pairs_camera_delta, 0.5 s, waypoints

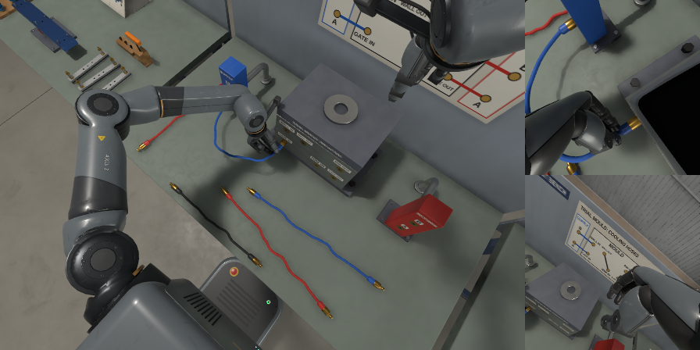R 216 -141 391, 0 35 94, 63 -73 27, 30, tips 17 24 124, 26 70 125, 6 70 125, -13 40 67. L 38 -87 891, 60 59 53, 54 18 -82, 1, tips 16 -35 124, 24 -54 126, 6 -50 125, -14 -43 56. Base. Camera 871, 0 -34 -94

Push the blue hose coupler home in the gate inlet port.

R: position x=-2 y=+0 z=+0 rotation rx=+0.1 ry=+0.0 rz=+0.0 grip=+1 thumb thumb_x=+0 thumb_y=+0 thumb_z=+0 index index_x=+0 index_y=+0 index_z=+0 middle middle_x=+0 middle_y=+0 middle_z=+0 ring ring_x=+0 ring_y=+0 ring_z=+0 | L: position x=-2 y=+1 z=-3 rotation rx=-0.1 ry=+0.3 rz=-0.2 grip=-1 thumb thumb_x=+7 thumb_y=-40 thumb_z=-22 index index_x=-2 index_y=+24 index_z=-11 middle middle_x=+0 middle_y=+17 middle_z=-12 ring ring_x=+0 ring_y=+0 ring_z=+0
